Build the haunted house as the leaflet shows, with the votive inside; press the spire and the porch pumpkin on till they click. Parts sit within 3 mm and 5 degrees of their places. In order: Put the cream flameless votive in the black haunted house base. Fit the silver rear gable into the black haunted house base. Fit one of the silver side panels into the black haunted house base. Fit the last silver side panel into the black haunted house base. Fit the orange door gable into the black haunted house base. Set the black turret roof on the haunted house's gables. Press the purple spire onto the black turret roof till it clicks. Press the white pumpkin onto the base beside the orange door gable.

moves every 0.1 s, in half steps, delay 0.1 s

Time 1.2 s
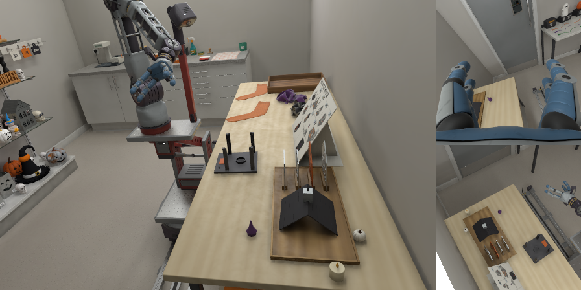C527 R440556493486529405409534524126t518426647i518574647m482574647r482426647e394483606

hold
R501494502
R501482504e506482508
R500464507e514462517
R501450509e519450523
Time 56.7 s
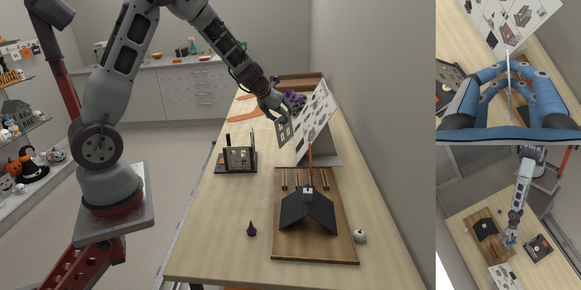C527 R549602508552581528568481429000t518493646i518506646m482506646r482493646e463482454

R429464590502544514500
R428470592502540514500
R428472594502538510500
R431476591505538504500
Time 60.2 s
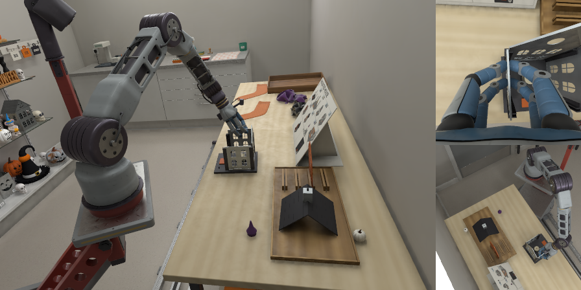C527 R512639554548587487485493401000t518493646i518506646m482506646r482493646e453515503

R500514500
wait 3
R500502500t500506497i500491496m500490495r500510495
Rt500499500i500499500m500499500r500501500
Ri500501500m500501500r500499500
hold
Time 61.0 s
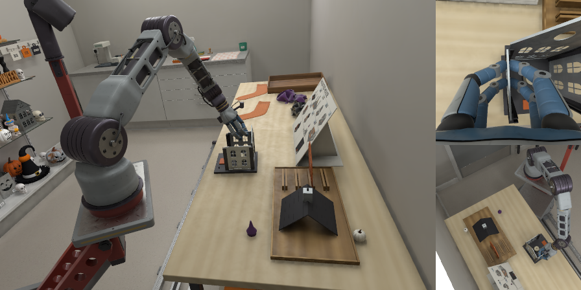C527 R512641554548587487485494401000t518492646i518507646m482507647r482492646e454517505

Rt500499500i500501500m500501500r500499500
hold
Rt500495500i500505500m500505500r500495500
Rt500493500i500507500m500508500r500493500
Rt500495500m500507500r500494500
hold
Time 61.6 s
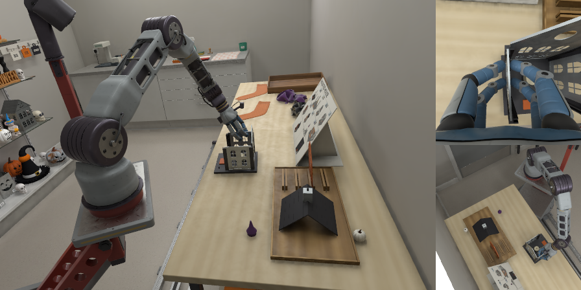C527 R512641554548587487485494401009t518487646i518512646m482512647r482487646e454517505

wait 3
Rt500499501
hold
hold
R500482500
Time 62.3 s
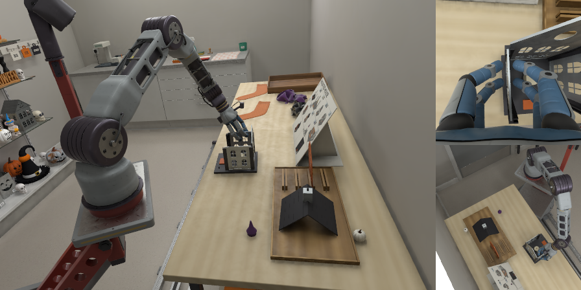C527 R512641554548587487485494401016t518484647i518516646m482516647r482484646e454517505

R501458498
R505424494502496501500
R511400486503492504500
R527390467504480506500
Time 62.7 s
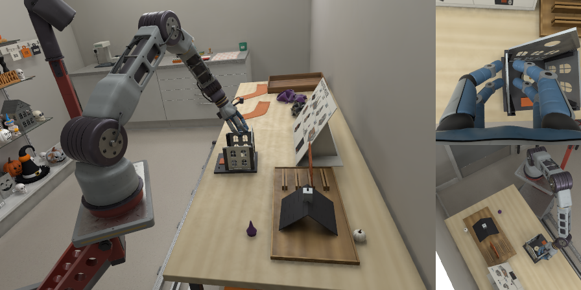C527 R512633554548587488486494401016t518484647i518516646m482516647r482484646e453511501

R544400446502468505500
R565420422499454497500
R571442414500446487500
R568466415503446484500
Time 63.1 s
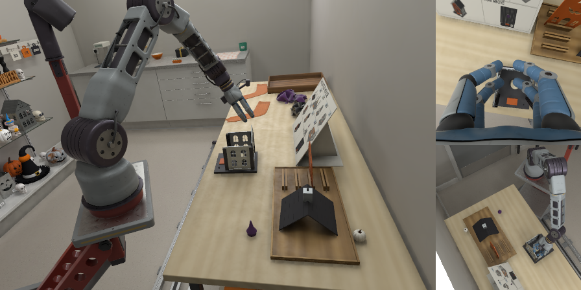C527 R521613544547588500508495400016t518484647i518516646m482516647r482484646e453494485

R559480424505452485500
R557490428507456490500
R557492428510456498500
R561494425510456503500
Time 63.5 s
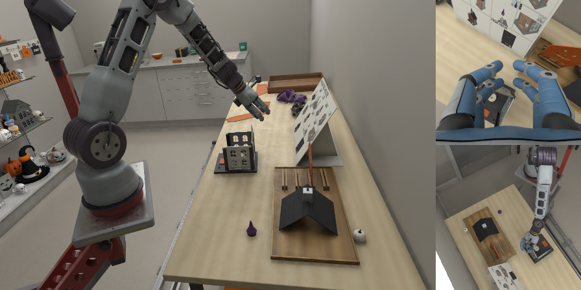C527 R534607528553582521542496410016t518484647i518516646m482516647r482484646e458486469

R564492424509456504500
R565492422508454506500
R564492424502452510500
R562492428494454508500
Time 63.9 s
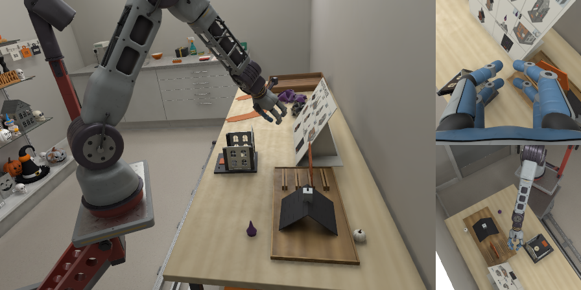C527 R547606513540582542569503428016t518484647i518516646m482516647r482484646e467485454

R558494431489454508500
R566498423487448505500
R577506411484440501500
R570528416490444497500
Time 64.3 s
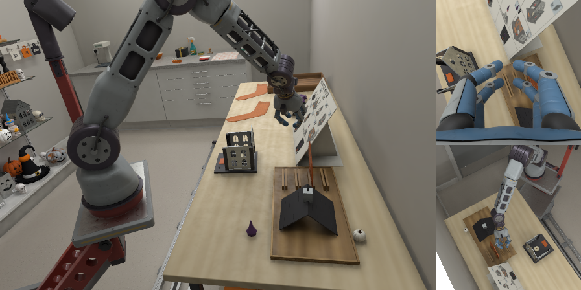C527 R559605498520586547589504455016t518484647i518516646m482516647r482484646e479490444

R553554437501458498500
R530560466507476499500
R513546486504490500500
R502524496
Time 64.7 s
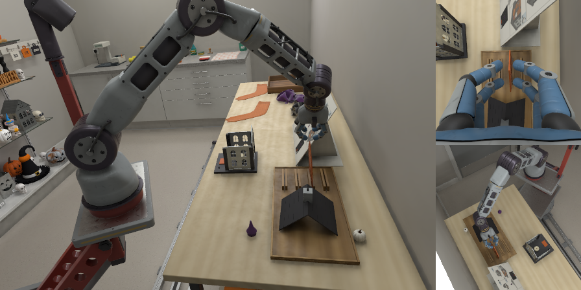C527 R570614485506587549599502485016t518484647i518516646m482516647r482484646e493502438

hold
R500502500
hold
hold
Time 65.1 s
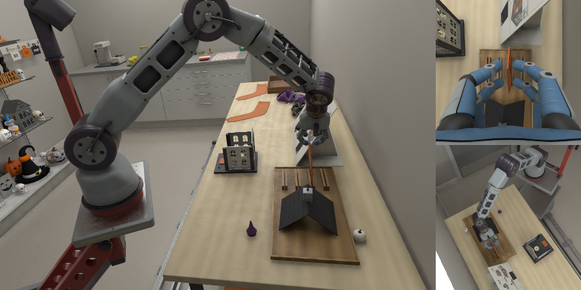C527 R571617484505587550599502486016t518484647i518516646m482516647r482484646e494504438

hold
R499506502
R497514501
R497526501
R498536499
